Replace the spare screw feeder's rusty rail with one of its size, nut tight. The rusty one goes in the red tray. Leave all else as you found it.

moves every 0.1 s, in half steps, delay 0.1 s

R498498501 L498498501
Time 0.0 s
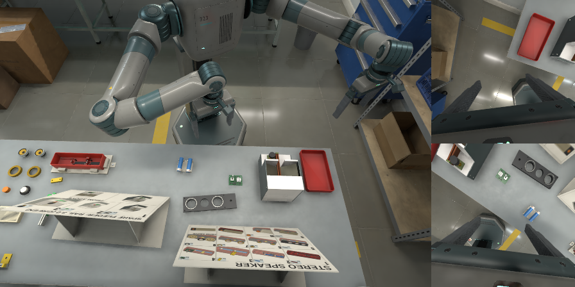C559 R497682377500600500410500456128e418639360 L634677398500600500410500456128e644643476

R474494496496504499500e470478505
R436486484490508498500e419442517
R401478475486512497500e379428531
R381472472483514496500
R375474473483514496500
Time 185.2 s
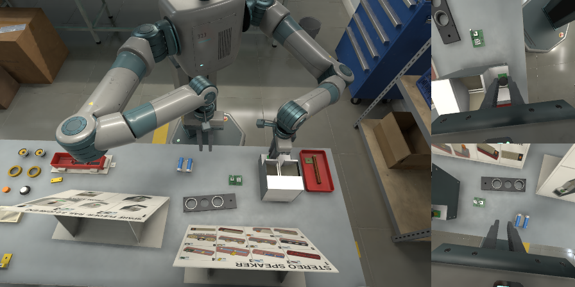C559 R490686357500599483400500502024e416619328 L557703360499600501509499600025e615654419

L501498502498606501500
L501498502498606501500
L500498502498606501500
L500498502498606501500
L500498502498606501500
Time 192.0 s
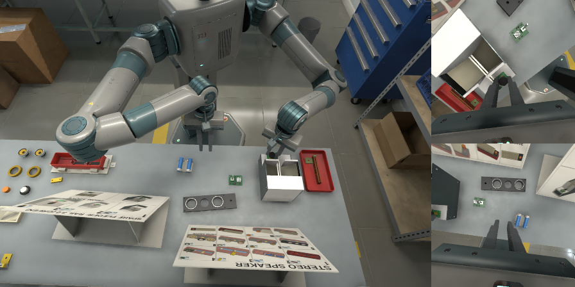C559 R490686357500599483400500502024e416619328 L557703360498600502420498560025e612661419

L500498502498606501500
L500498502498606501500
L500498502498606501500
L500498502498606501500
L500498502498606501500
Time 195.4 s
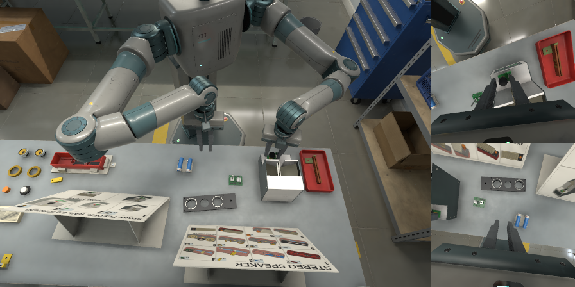C559 R490686357500599483400500502024e416619328 L557703360500600500599500487039e617648419

L500498502502368499500
L500500502502368500500
L501498504500368498500
L501498504500368498500
L499498504502368499500
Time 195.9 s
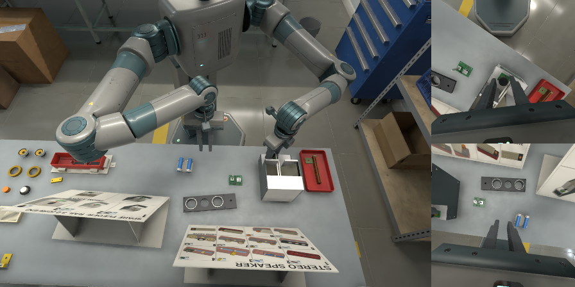C559 R490686357500599483400500502024e416619328 L557703360499600502570499571039e615652419

L499500504502368499500
L500498502502368499500
L501498502502368499500
L500498502500368498500
L500498502500368498500
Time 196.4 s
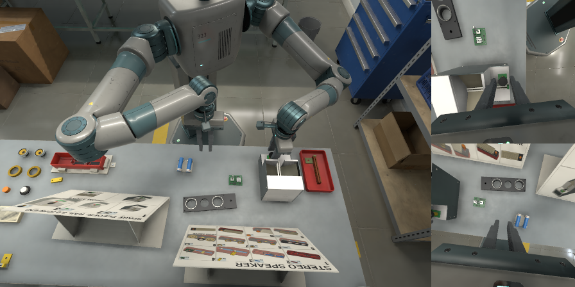C559 R490686357500599483400500502024e416619328 L557703360499600502485498599039e614657419

L500498502500368498500
L500500502502368500500
L501498502502392500500
L501500502502434500500
L501498502
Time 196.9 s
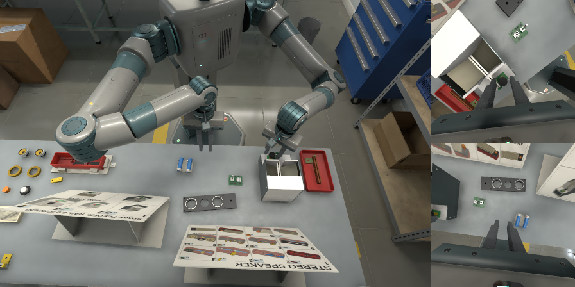C559 R490686357500599483400500502024e416619328 L557703360497600501413497549039e611663420

L499498504500492500500
L499498504
hold
hold
L501498502500500500497
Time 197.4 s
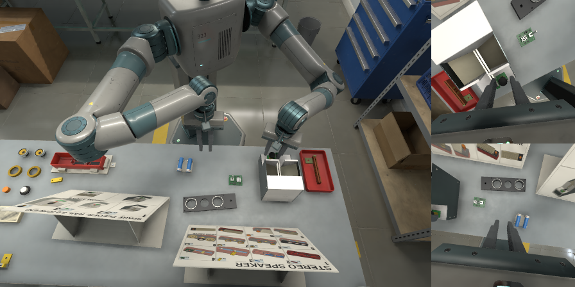C559 R490686357500599483400500502024e416619328 L557703360497600501407497537039e611664420

hold
L501498502500500500497
hold
L500498502500500500497
hold
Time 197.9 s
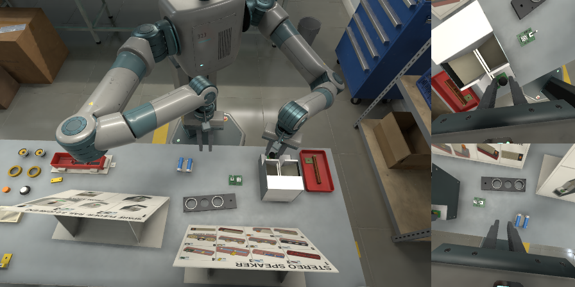C559 R490686357500599483400500502024e416619328 L557703360497600501407497537030e611664420

L500498502500500500497
hold
L499498504500500500497
hold
L499498504500500500497
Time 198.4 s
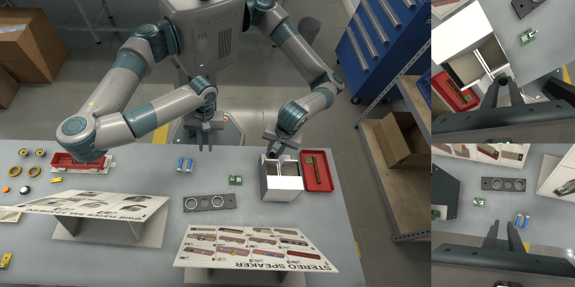C559 R491686357500599483400500502024e416619328 L557703360498600502407497537025e611664420

hold
L499498504500500500497
L500498502500500500497
L500498502500500500497
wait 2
L500498502498508500500
L500498502498538500500
L500498502498570501500
L501498502498592501500
L501498502498602501500
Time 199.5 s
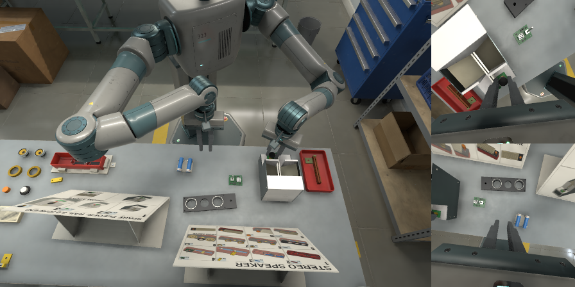C559 R491686357500599483400500502024e416619328 L557703360498600501414497551025e611663419

L501498502498604500500
L501498502498606500500
L501498502498606500500
L500498502498606501500
L501498502498606501500
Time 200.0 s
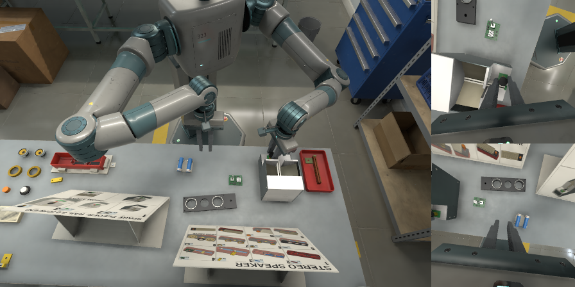C559 R490686357500599483400500502024e416619328 L557703360499600502470498595025e613658419

L501498502498606501500
L501498502498606500500
L501498502498606500500
L501498502498606501500
L501498502498606501497
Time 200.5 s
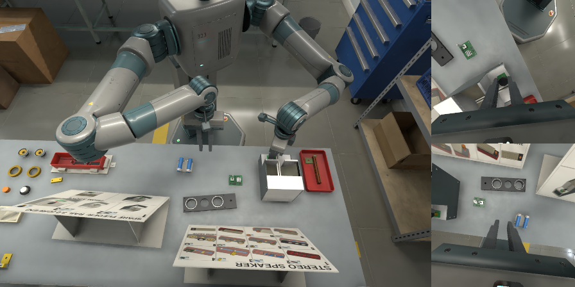C559 R490686357500599483400500502024e416619328 L557703360500600502543498590025e615654419

L501498502498606501500
L501498502498606501500
L501498502498604501500
L500498502498604501500
L500498502498606501500
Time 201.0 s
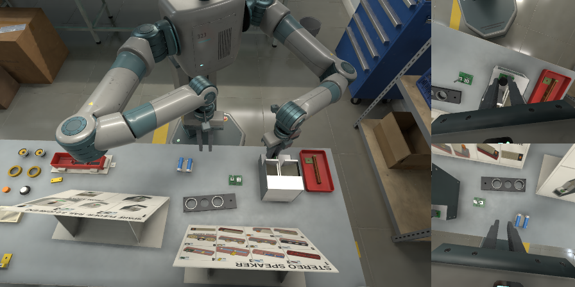C559 R490686357500599483400500502024e416619328 L557703360500600502593499537025e616650419

L500498502498606501500
L500498502498598501500
L500498502498570501500
L500498502500538502500
hold
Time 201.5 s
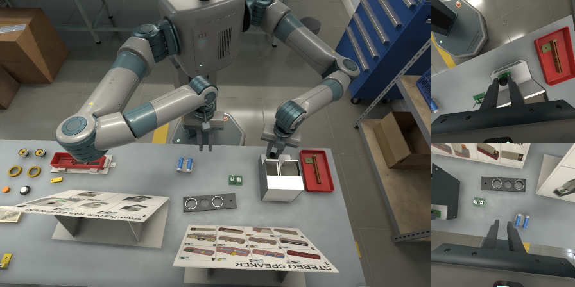C559 R490686357500599483400500502024e416619328 L557703360500600500595500469025e617648419

hold
hold
L500498502500500500514
hold
hold
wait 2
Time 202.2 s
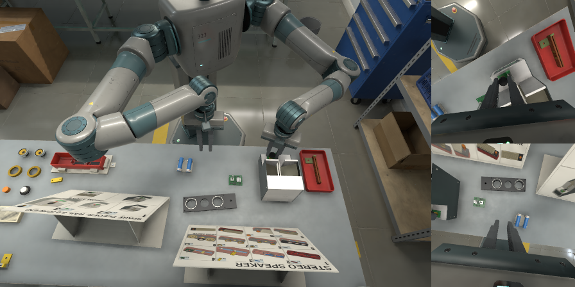C559 R490686357500599483400500502024e416619328 L557703360500600500593500463034e617647419

hold
hold
L501498502500492500500
L501498502500458500500
L501498504500420500500
L501498504500392498500
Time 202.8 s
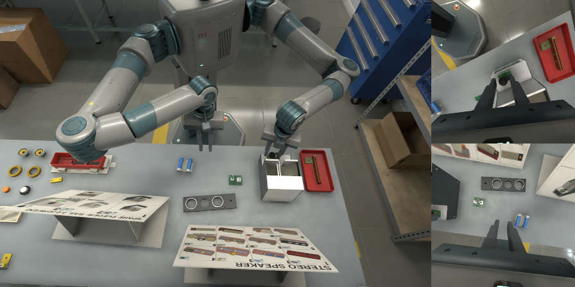C559 R490686357500599483400500502024e416619328 L557703360500600501597500474039e617648419

L501498504500388498500
L501498502500420498500
L500500502500456500500
hold
hold
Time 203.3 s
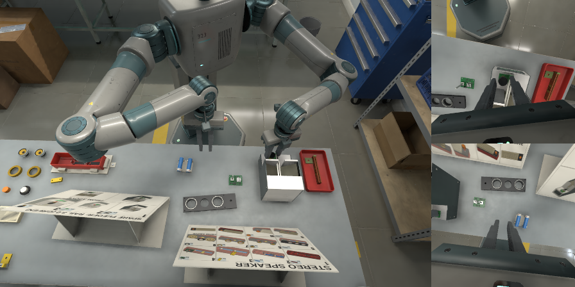C559 R490686357500599483400500502024e416619328 L557703360500600501595500531039e616650419

hold
L501498502500500500492
hold
L501498502500500500492
hold
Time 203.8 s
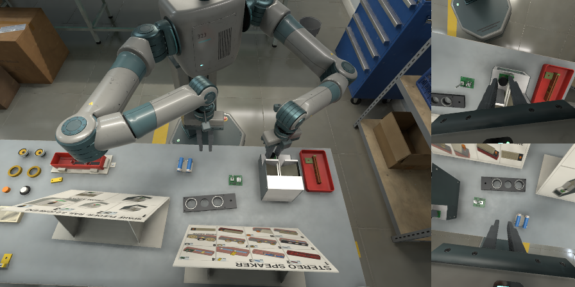C559 R490686357500599483400500502024e416619328 L557703360500600501595500532025e616650419

L501498502500500500492
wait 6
L500498502
hold
hold
hold
hold
L500498502500502500500
L501498502500510500500
L501498502500518500500
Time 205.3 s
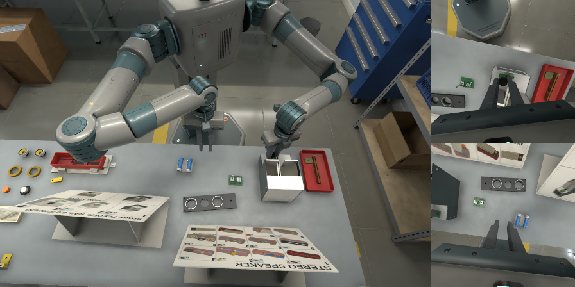C559 R490686357500599483400500502024e416619328 L557703360500600501595500532024e616650419

L501498502500526500500
L500498502500528500500
L500498502500526500500
L500498502500520500500
L500498502500516500500
